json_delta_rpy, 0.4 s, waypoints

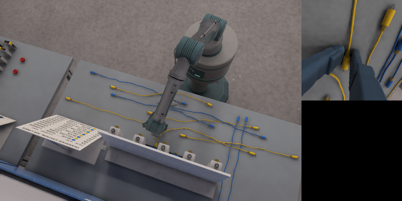R 609 65 13, -32 -10 -94, -90 -29 33, 16. Base. Camera 946 328 1437, -27 -26 -93, -60 80 -5

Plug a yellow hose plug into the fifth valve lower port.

{"arm": {"position": {"x": -3.8, "y": -1.4, "z": -3.6}, "rotation": {"roll": -0.2, "pitch": 0.4, "yaw": 0.0}, "grip": 0.17}, "base": {"forward": -0.1, "left": 0.1, "turn_left": 0.0}}
